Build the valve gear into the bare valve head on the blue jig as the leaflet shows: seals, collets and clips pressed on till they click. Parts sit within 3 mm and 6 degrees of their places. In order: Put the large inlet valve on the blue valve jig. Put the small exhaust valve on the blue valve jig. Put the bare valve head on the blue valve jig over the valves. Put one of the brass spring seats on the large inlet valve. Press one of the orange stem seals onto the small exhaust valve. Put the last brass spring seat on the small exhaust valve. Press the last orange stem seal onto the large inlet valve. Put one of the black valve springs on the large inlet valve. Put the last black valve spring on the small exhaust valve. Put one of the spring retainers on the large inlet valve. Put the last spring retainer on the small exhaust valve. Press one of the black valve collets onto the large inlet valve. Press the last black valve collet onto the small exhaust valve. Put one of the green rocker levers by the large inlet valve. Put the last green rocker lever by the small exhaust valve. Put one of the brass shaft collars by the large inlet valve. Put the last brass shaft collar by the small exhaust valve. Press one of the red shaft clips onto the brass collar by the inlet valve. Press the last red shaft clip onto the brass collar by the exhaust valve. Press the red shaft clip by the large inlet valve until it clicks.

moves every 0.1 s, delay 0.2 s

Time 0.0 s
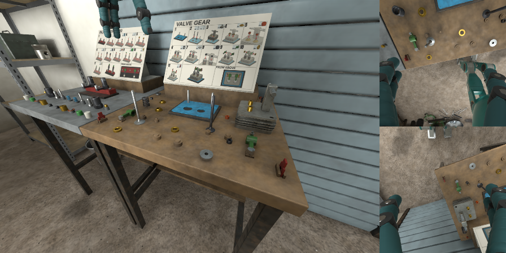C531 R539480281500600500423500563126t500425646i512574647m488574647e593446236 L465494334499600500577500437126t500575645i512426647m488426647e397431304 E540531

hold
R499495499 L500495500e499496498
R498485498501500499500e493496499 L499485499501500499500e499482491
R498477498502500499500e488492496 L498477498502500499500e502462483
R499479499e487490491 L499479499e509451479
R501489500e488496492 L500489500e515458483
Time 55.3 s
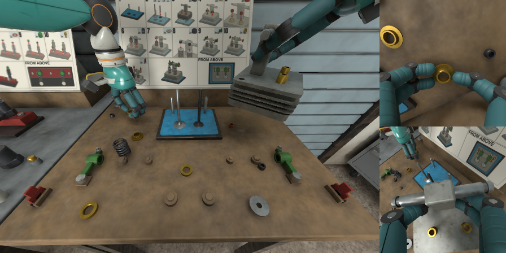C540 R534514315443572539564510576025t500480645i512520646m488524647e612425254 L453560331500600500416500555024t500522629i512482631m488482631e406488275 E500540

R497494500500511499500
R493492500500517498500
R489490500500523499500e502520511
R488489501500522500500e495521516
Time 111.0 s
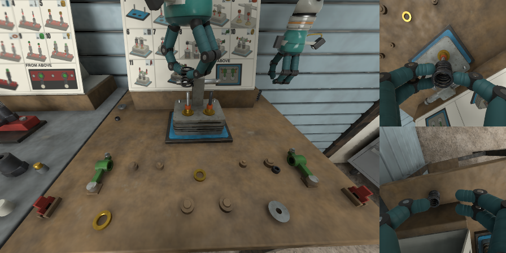C540 R575547365500600499489499401035t500474629i512525631m488525631e600476297 L498526318500600496423503564022t500521629i512482630m488482631e444473269 E483540

R484509505
R489509502
R494508501
hold
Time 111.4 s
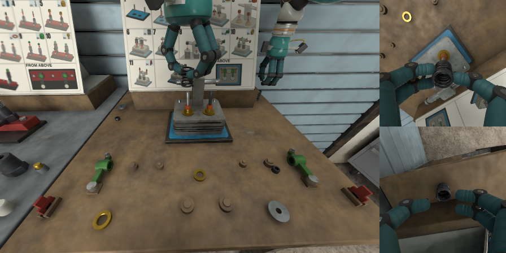C540 R568551368500600500489500401035t500474629i512525631m488525631e594479299 L498526318500600496423503564022t500521629i512482630m488482631e444473269 E483540

hold
hold
R500503500500499500500 L500504500500500499500
R500507500 L500508500
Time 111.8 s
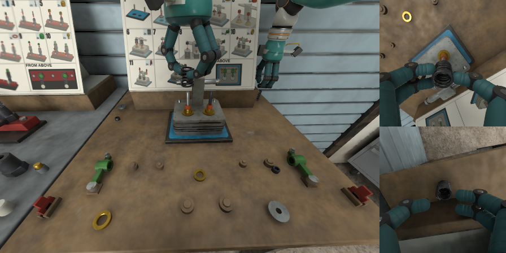C540 R568552368501600500489500401035t500474629i512525631m488525631e593480299 L498526318501600496423503564022t500521629i512482630m488482631e444473269 E483540

R499513499 L500514500501500499500
R500516499 L500518500501501499500e496508499
R501517500 L500522500e497509499
R501513500t500504500i500496500m500496500 L500522500500500499500e499510498
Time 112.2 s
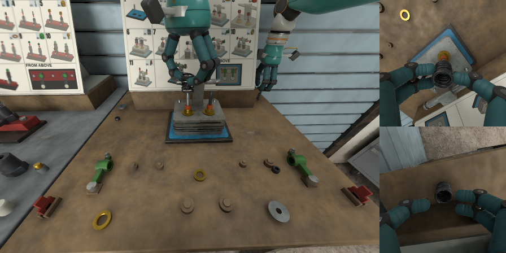C540 R567557368500600500490500401035t500474629i512525631m488525631e592482299 L498532318502600496423504564022t500521629i512482630m488482631e443476269 E483540

R499509500t500505500i500495500m500495500 L500520500
R499505500i500495500m500495500 L500517500
Rt500503500i500495500m500495500 L500514500
R501501500t500502500i500495500m500495500 L500509500
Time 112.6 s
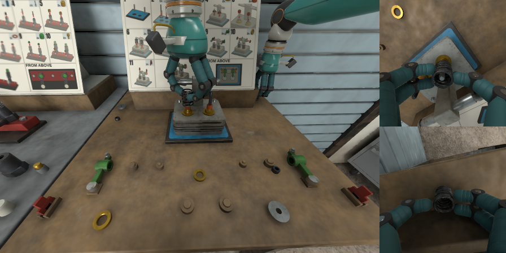C540 R567561368500600500490500401026t500478629i512521631m488521631e591484299 L498541318503600496423505564022t500521629i512482630m488482631e443480268 E483540

Rt500497500i500499500m500498500 L500506500501500500500
Rt500500499i500499499m500499499 L501504500
Rt500503498i500497498m500498498
Rt500507497i500496498m500496498 L500500500
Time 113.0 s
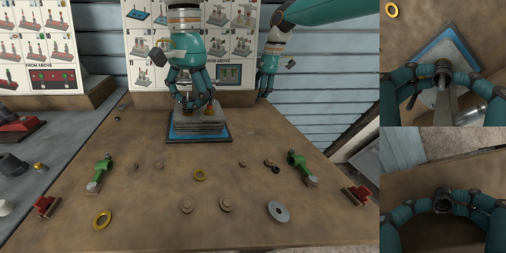C540 R567561368501600500490500401025t500477630i512519631m488519631e591484299 L499544318503600497423504564022t500521629i512482630m488482631e443482268 E483540

R500497500
R500493500t500506498i500494498m500495499
R500489500m500494498
R500487500
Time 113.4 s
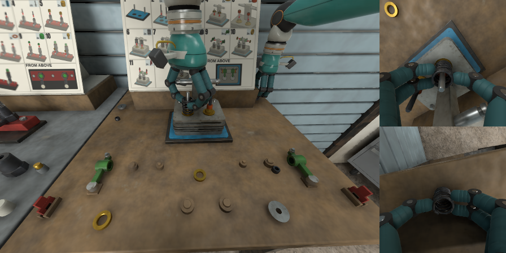C540 R568560368501600500490500401022t500479628i512519631m488519630e592484299 L498544318503600497423504564022t500521629i512482630m488482631e443482268 E483540

R500488500t500506498
R499491500
hold
hold
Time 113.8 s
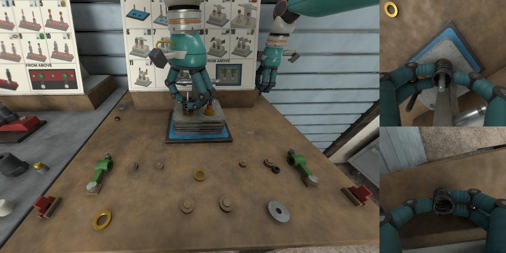C540 R567555368501600500490500401022t500479629i512518631m488518631e593482299 L498544318503600497423504564022t500521629i512482630m488482631e443482268 E483540

hold
R503499500 Lt500497500i500504498m500503499
R507497499 Lt500500499i500501500m500501500
R512495498 Lt500502500i500498500m500498500
R515494496e512492496 L500499500t500503500i500497500m500497500
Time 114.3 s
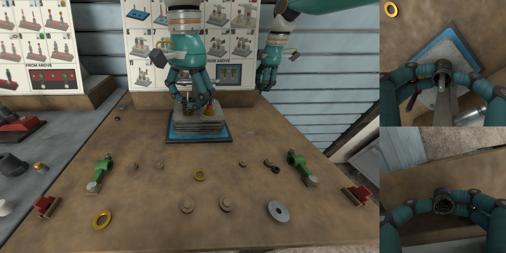C540 R568555368501600500490500401022t500479629i512518631m488518631e594481299 L498544318503600497423504564023t500522630i512482630m488482631e443482268 E483540

R514490490 L500493500t500504500i500496500m500496500
R511485482 L500485500500499500500i500496500m500496500
R507481472 L497475498500496500500t500501500i500496500m500496500
R503478467 L492467495499491501500t500501500i500497500
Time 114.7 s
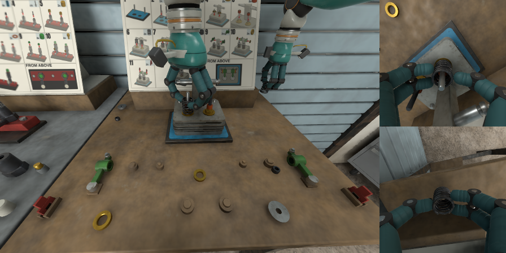C540 R574551365501600500490501401022t500479629i512518631m488518631e602477295 L499542318503600497423504564029t500525629i512479631m488478631e443481268 E483540

R498475464 L482465491499483501500t500501500i500497500m500497499
R493473462 L474471487500475501500
R484473463 L469480485500470501500
R474474467 L467486484499468501500
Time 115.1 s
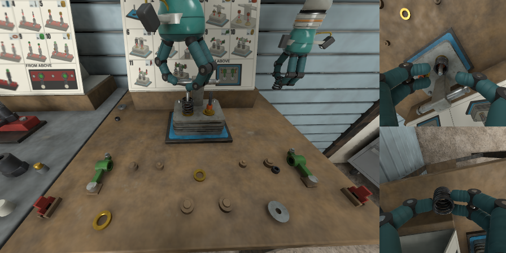C540 R574541351500600501490501401022t500479629i512518631m488518631e616469287 L493528315502600497412503548035t500527629i512475631m488475631e434475267 E483540

R466476472 L467490484499468501500e465497490
R461478475e492490507 L468493485499467501500e467497489
R457478477 L469494484499466501500
R456479478499500500500 L469494484499465501500
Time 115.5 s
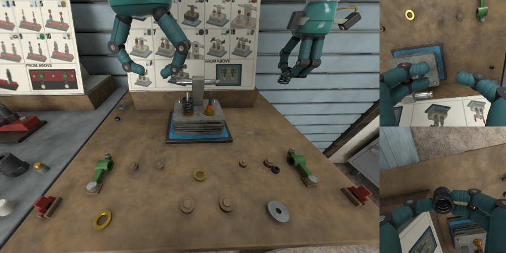C540 R563531337500600501490501401022t500479629i512518631m488518631e617464286 L479522308502600498400502503036t500527629i512474631m488474630e418474263 E483540

R456481479 L469495485500466501500
R457483480 L470496485500467501500
R455483479 L470496485500467501500
R455483478 L469497485499468501500
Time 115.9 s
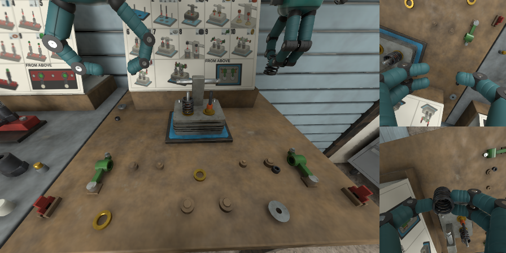C540 R544522327500600500490500401022t500479629i512518631m488518631e609463292 L466520301502600499411501454036t500527629i512474631m488474630e406475256 E483540

R457486477 L468497484499468500500
R461489478e471495514 L466497483500467500500
R471493482 L464498482500468501500
R481495487 L464498482500471501500
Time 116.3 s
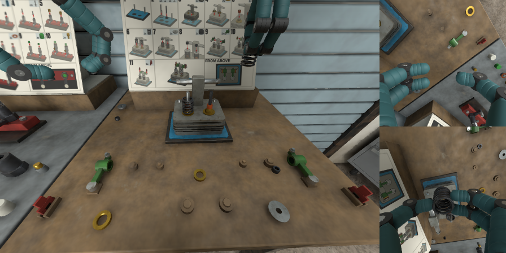C540 R525515317500600500489500401022t500479629i512518631m488518631e596462299 L453519294502600499443500418036t500527629i512474631m488474630e394475246 E483540

R491498493 L471499485500478500500e478494475
R497499498 L480499490500486500500
R500500500 L490499495500493501500
L497500498
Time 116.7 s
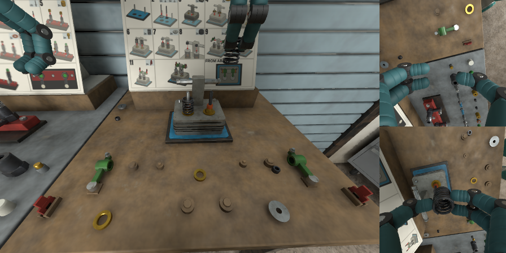C540 R518513312500600500489500401022t500479629i512518631m488518631e592461301 L439518287501600500478501402036t500527629i512474631m488474630e385473236 E483540

hold
Rt500505499i500493497m500494497
B500500499
B500500490
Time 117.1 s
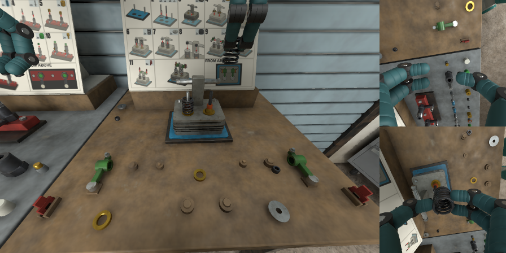C540 R518513312500600500490500401022t500479629i512518631m488518631e592461301 L437518286500600500482500402036t500527629i512474631m488474630e384473235 E483540

B499500473
B499499456
B499499443
B499499438
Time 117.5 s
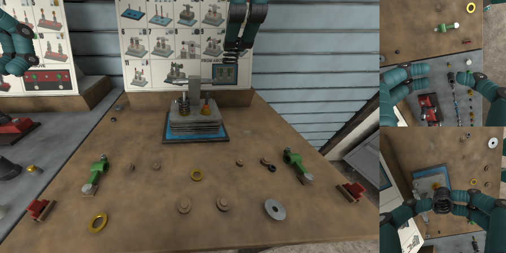C540 R518513312500600500489500401022t500478630i512518631m488518631e594461299 L437518286500600500482500402036t500527629i512474631m488474630e385473238 E483540

B498499440
B499500449
B499500464
B500500483
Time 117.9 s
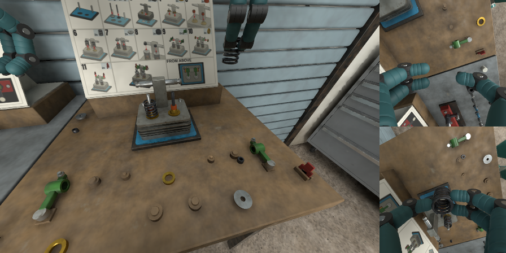C540 R518513312500600500489500401022t500478630i512518631m488518631e594461299 L437518286500600500482500402036t500527629i512474631m488474630e385473237 E483540

hold
hold
hold
hold
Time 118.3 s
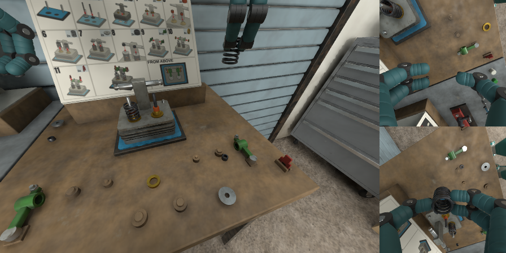C540 R518513312500600500490500401022t500478630i512518631m488518631e592461301 L437518286500600500482500402036t500527629i512474631m488474630e384473235 E483540

hold
hold
R493501501500501500500 L493504504
R485502501500503500500 L486510508
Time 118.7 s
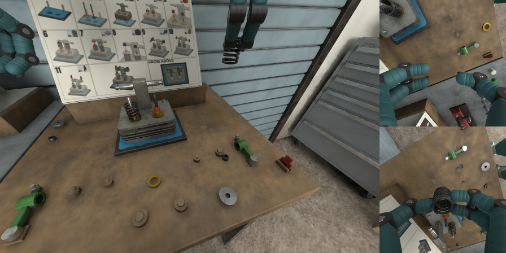C540 R518513312500600500490500401022t500478630i512518631m488518631e592461301 L437518286500600500482500402036t500527629i512474631m488474630e384473235 E483540

R472504502499507500500 L474519511
R462505504499510501500 L465527512
R455505504499513501500 L460533511
R452505504499514501500 L460535509
